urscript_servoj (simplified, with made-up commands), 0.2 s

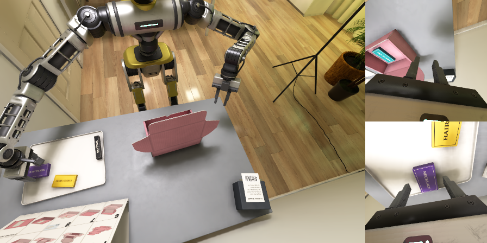R joints 58 54 -48 36 60 -82 75, 466 -612 52, -2 -13 -99, 99 -13 0, 83. L joints 51 63 -46 122 70 -84 12, 435 243 183, 35 -17 -92, 60 80 8, 33. Torso joints 392. Base. Camera 799 -104 801, -44 20 -87, 31 95 6
right: servoj([1.0080, 0.9422, -0.8385, 0.6329, 1.0439, -1.4263, 1.3062])
right: rq_move(64)
left: servoj([0.8832, 1.1076, -0.8055, 2.1336, 1.2231, -1.4716, 0.2113])
left: rq_move(178)
set_torso([0.392])
set_base([0.000, 0.000, 0.0000])

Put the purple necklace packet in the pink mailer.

right: servoj([1.0058, 0.8860, -0.8376, 0.5148, 1.0319, -1.3565, 1.2487])
left: servoj([0.8829, 1.1085, -0.8051, 2.1345, 1.2234, -1.4712, 0.2116])
set_base([0.000, 0.000, -0.0002])
